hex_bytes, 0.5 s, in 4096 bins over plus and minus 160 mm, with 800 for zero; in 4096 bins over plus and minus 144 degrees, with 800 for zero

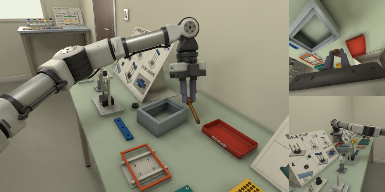R 158 285 517, 10 93 -35, 96 1 29, 20. Base. Camera 397, 2 48 88, 100 -3 0

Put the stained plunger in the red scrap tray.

5DBBD4B357A36F9772FEE800800800
